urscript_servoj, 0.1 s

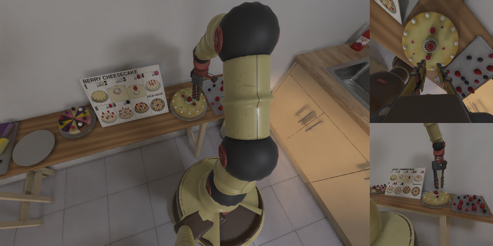R joints 23 8 32 96 0 44 -54, 518 -206 144, 0 0 -100, 51 -86 0, 31. Torso joints 250. Base. Camera 34 158 865, 43 -24 -87, -49 -87 0
servoj([0.4044, 0.1375, 0.5548, 1.6720, 0.0035, 0.7693, -0.9399])
rq_move(196)
set_torso([0.250])
set_base([0.000, 0.000, 0.0000])

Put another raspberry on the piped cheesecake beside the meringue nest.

servoj([0.4710, 0.1686, 0.5585, 1.6507, 0.0022, 0.7605, -0.8291])
